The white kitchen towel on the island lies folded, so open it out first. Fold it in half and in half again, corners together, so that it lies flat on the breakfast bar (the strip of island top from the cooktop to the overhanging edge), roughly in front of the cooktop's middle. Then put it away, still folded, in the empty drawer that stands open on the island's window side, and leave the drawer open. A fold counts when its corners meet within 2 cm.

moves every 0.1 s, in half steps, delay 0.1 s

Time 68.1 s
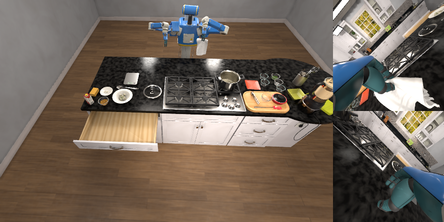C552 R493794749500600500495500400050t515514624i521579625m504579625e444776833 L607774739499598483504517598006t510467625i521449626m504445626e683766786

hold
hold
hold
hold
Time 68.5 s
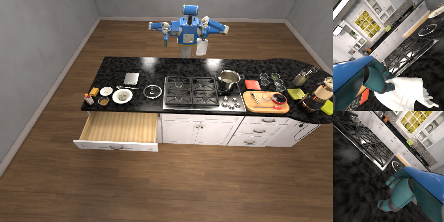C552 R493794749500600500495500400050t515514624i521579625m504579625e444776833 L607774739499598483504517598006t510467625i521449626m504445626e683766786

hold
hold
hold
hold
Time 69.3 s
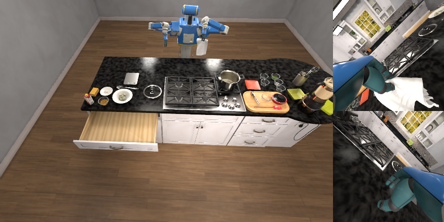C552 R493794749500600500495500400050t515514624i521579625m504579625e444776833 L607774739499598483504517598006t510467625i521449626m504445626e683766786

hold
hold
hold
hold
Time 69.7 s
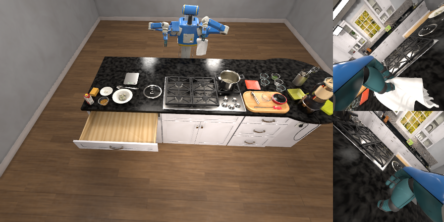C552 R493794749500600500495500400050t515514624i521579625m504579625e444776833 L607774739499598483504517598006t510467625i521449626m504445626e683766786

hold
B500499500
B500496500
B500492500
B500488500
B500483500
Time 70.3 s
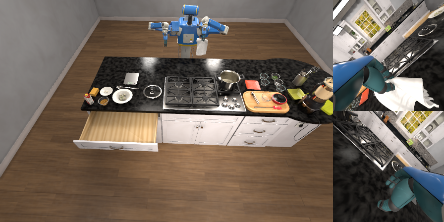C552 R491793749499600500495500400050t515514624i521579625m504579625e441776833 L606774739499598483504517598006t510467625i521449626m504445626e680766787

B499478501
B499473501
B499470500
B500466500
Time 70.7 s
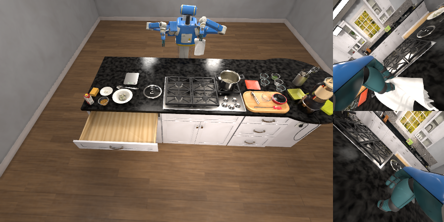C552 R482793749499600500495500400050t515514624i521579625m504579625e431776834 L597774740499598483504517598006t510467625i521449626m504445626e670766787

B499461501
B499457501
B499454500
B499450500
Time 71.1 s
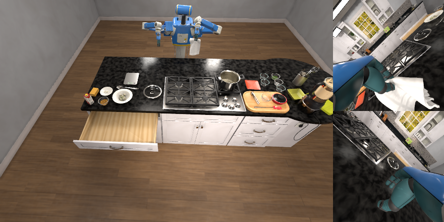C552 R466793750499600500495500400050t515514624i521579625m504579625e414776835 L581774741499598483503517598006t510467625i521449626m504445626e653766788

B499446501
B499442501
B499439501
B499437501
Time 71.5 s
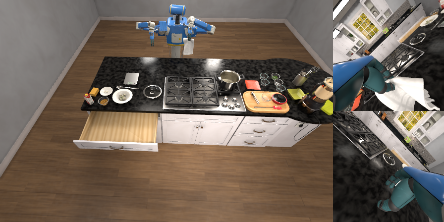C552 R443793751499600500496500400050t515514624i521579625m504579625e390776836 L558774742499598483503517598006t510467625i521449626m504445626e630766790

B499434501
B498431501
B498430501
B498427501
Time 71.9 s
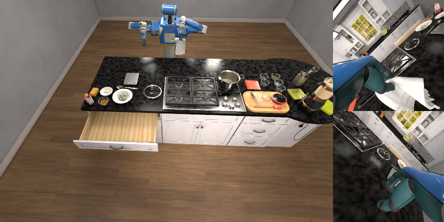C552 R416794752500600500496500400050t515514624i521579625m504579625e363776837 L531774744499598483503517598006t510467625i521449626m504445626e602766792

B499425501
B499425501
B499423501
B498421501
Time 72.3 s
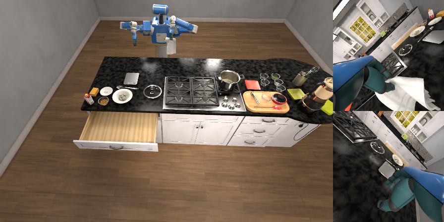C552 R385794754500600500496500400050t515514624i521579625m504579625e331776838 L500774746499598483503517598006t510467625i521449626m504445626e571766794

B498420501
B498419501
B498420501
B498420501
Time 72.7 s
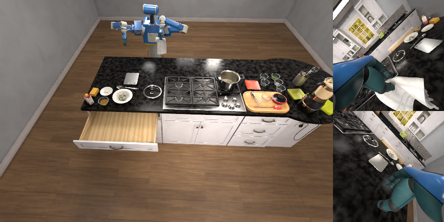C552 R353793755500600500496500400050t515514624i521579625m504579625e298776839 L468774747499598483502517598006t510467625i521449626m504445626e538766796

B499421501
B499421501
B499422501
B498423501
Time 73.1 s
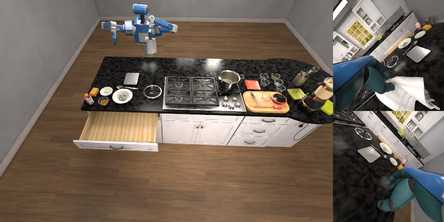C552 R320794756500600500497500400050t515514624i521579625m504579625e266776840 L435774749499598483502517598006t510467625i521449626m504445626e506766797

B498423501
B498426501
B499428501
B499431501
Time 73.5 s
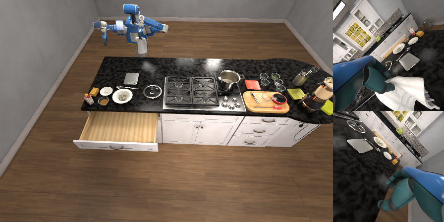C552 R289794757500600500497500400050t515514624i521579625m504579625e236776841 L404773751500598483502517598006t510467625i521449626m504445626e476766799

B499431501
B499434501
B499437501
B498441501
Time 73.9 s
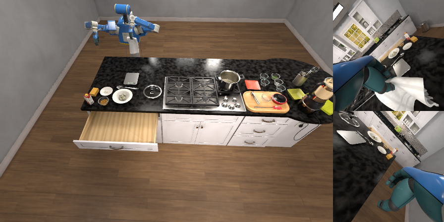C552 R262794758500600500497500400050t515514624i521579625m504579625e208776841 L377774751500598483502517598006t510467625i521449626m504445626e449766800

B498443501
B499447501
B499450500
B499455500
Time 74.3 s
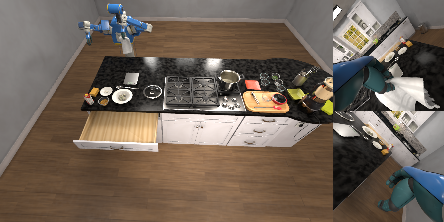C552 R239794759500600500498500400050t515514624i521579625m504579625e186776842 L354773753500598483501517598006t510467625i521449626m504445626e427767802

B499459501
B500462501
B499466500
B499471500
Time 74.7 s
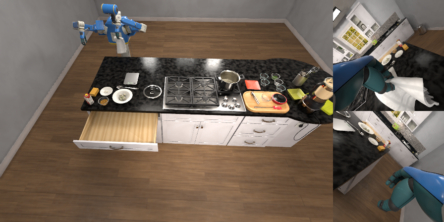C552 R222794759500600500498500400050t515514624i521579625m504579625e170776842 L337773753500598483501517598006t510467625i521449626m504445626e411767802

B499476500
B500480500
B500484500
B500488501
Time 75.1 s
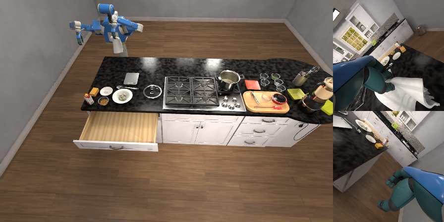C552 R213794760500600500498500400050t515514624i521579625m504579625e161776842 L327773754500598483501517598006t510467625i521449626m504445626e402767803

B500493501
hold
B500497503
B500492508
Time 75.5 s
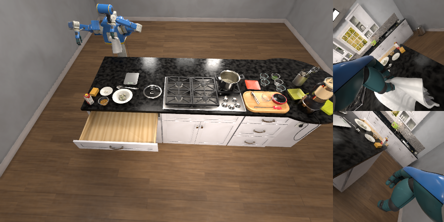C552 R210794759500600500498500400050t515514624i521579625m504579625e159776842 L325773753500598483501517598006t510467625i521449626m504445626e400767803

B500485514
B500480520
B500474525
B500469530
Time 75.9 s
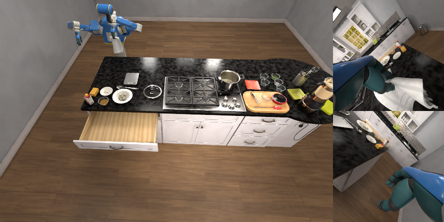C552 R211793756499600500502500400050t515514624i521579625m504579625e154776835 L326774755500598483496517598006t510467625i521449626m504445626e396766809

B501464536
B501460541
B501455545
B502450550
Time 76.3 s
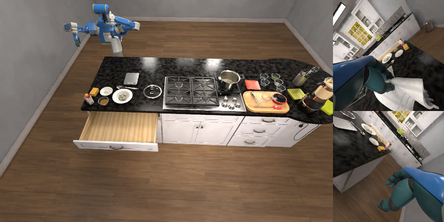C552 R208793748499600500513500401050t515514624i521579625m504579625e143776820 L323774759502598483486517597006t509467625i521449626m504445626e387766820

B502446554
B502442558
B503438562
B503435565
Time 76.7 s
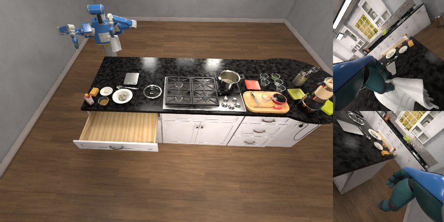C552 R208793735499600500529500404050t515514624i521579625m504579625e132776794 L319774765505598483471518594005t509467625i521449626m504445626e372766835

B503432567
B503429570
B504427573
B505425575
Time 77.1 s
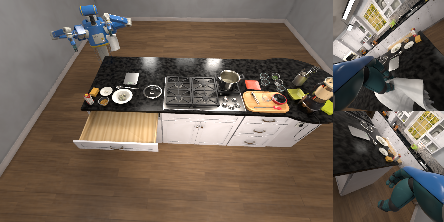C552 R209793719500600500547500412050t515514624i521579625m504579625e123776762 L312773770508598484453518586005t509467625i521449626m504445626e350767850

B505423576
B504423577
B504422578
B505422578
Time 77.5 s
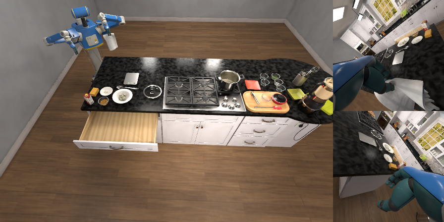C552 R214794702500600500565500424050t515514624i521579625m504579625e121776725 L304774774511598487435518574005t508467625i521450625m504445626e323767861

B505422578
B505422578
B504422577
B504424576
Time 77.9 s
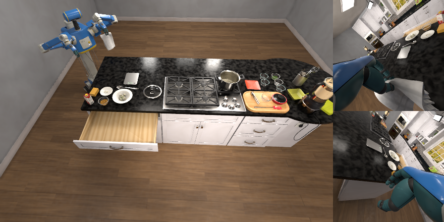C552 R224793686500600500580500440050t515514624i521579625m504579625e128776688 L295773777514598489420518558005t508467625i521450625m504445626e294767866

B504427574
B504428572
B504431569
B503433566
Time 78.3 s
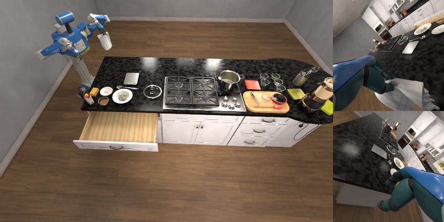C552 R235794673500600500591500459050t515514624i521579625m504579625e141776656 L286773777516598493410518540005t508467625i521450625m504445626e267767864

B503437563
B503440560
B503444556
B502447552
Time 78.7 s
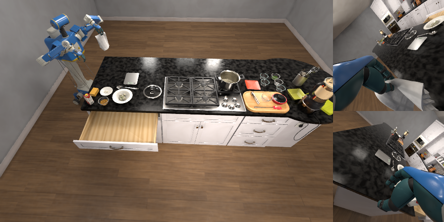C552 R247794665500600500597500476050t515514624i521579625m504579625e158776631 L279773775517598496404518523005t508467625i521450625m504445626e245767859

B501453547
B501457543
B501462539
B501467533
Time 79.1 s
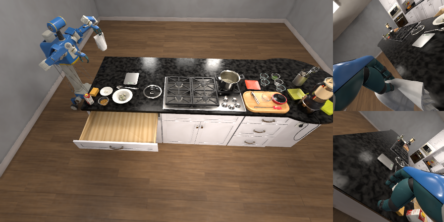C552 R257794660500600500599500489050t515514624i521579625m504579625e172776616 L274773774517598498402517510005t507467625i521450625m504445626e230767853

B500472528
B500478522
B500483517
B500489511
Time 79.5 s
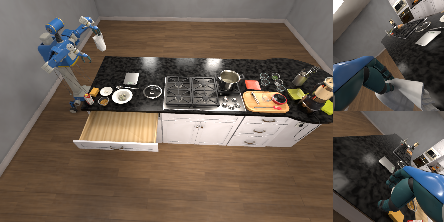C552 R263794658500600500600500496050t515514624i521579625m504579625e179776609 L271774773517598499402517503005t507467625i521450625m504445626e223767849

B500495505
B501497501
B501493500
B502487500
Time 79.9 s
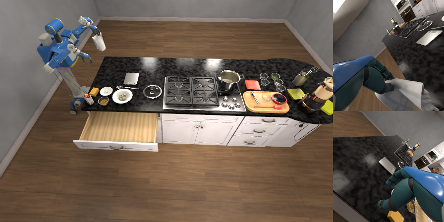C552 R264793658500600500600500498050t515514624i521579625m504579625e182776606 L270774773517598499402517501005t507467625i521450625m504445626e221767847

B504480500
B506474500
B507467500
B508462500
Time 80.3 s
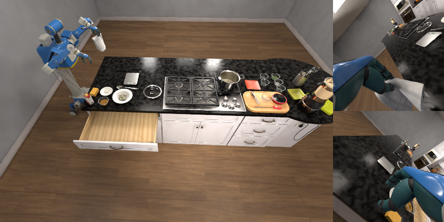C552 R266793650500600499600500498050t515514624i521579625m504579625e183776596 L272774765518598499402518501005t507467625i521450625m504445626e224766836

B509457500
B510451500
B511446500
B512442500
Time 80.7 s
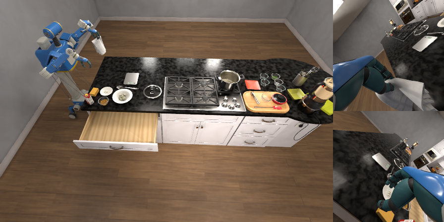C552 R269793631500600499600500498050t515514624i521579625m504579625e187776576 L276774746517598499402517501005t507467625i521450625m504445626e227766816

B513438500
B513434500
B514431500
B515428500
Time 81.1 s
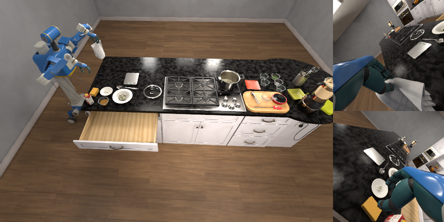C552 R275793604500600499600500498050t515514624i521579625m504579625e192776549 L281774719517598499402517501005t507467625i521450625m504445626e232766790

B515426500
B515425500
B515424500
B516424500
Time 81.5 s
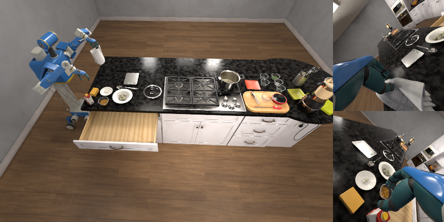C552 R280794574500600500600500498050t515514624i521579625m504579625e198776519 L287774688517598499402517501005t507467625i521450625m504445626e238767759

B516423500
B516425500
B515427500
B514428500
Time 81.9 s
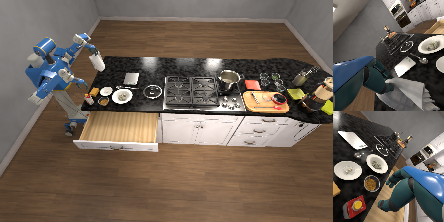C552 R286794542500600500600500498050t515514624i521579625m504579625e204776488 L293774657517598500402517501005t507467625i521450625m504445626e244766728

B514430500
B513434500
B513437500
B512443500
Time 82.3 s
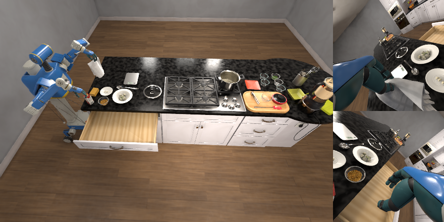C552 R292794513500600500600500498050t515514624i521579625m504579625e209776460 L298773628517598500402517501005t507467625i521450625m504445626e249766700

B511447500
B510452500
B509456500
B508462500
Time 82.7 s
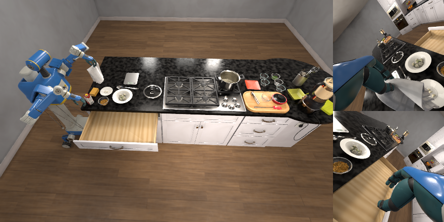C552 R296794492500600500600500498050t515514624i521579625m504579625e214776439 L302774607517598500402517501005t507467625i521450625m504445626e253767680

B507468500
B505475500
B504480500
B502487500
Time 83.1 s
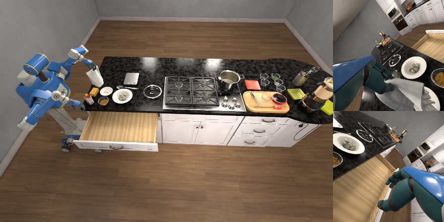C552 R298794480500600500600500498050t515514624i521579625m504579625e215776430 L304773595517598500402517501005t507467625i521450625m504445626e255767671

B501494500
hold
B501499500
B501498500
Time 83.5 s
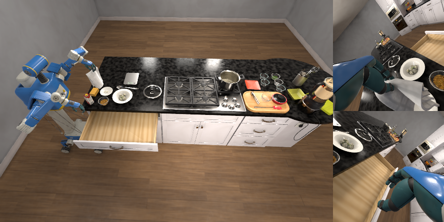C552 R299794477500600500600500498050t515514624i521579625m504579625e216776426 L305773592517598500402517501005t507467625i521450625m504445626e255767667

B501497501
B500496500
B501495500
B501494500
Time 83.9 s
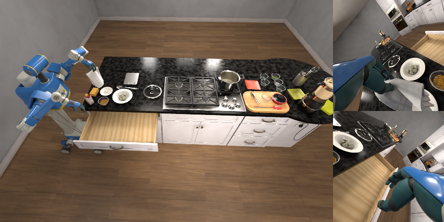C552 R299794476500600500600500498050t515514624i521579625m504579625e216776425 L305774591517598499402517501005t507467625i521450625m504445626e256766665

B501493500
B501493500
B502492500
B502492500
